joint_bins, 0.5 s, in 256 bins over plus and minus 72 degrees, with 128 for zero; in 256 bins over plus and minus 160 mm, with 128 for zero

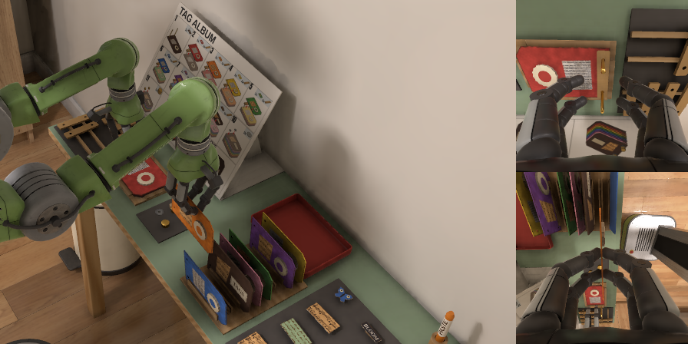R joints -8 -26 85 50 126 140 -50, 469 -144 196, 0 0 -100, -100 -7 0, 0, tips 18 -6 146, 18 6 146, -18 6 146, -18 -6 146. L joints 3 2 18 82 42 -122 -48, 498 223 48, 5 0 -100, -6 100 0, 50, tips 18 32 147, 18 -34 147, -18 -31 147, -18 31 147. Torso joints 789. Base. Camera -11 -1001 1239, 43 58 -70, 84 -53 8

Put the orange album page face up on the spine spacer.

128 128 128 128 128 128 128 0 128 128 128 128 128 128 128 128 128 128 128 128 122 105 134 160 122 140 125 228 128 150 128 128 106 128 128 106 128 128 150 128 128 128 128 128
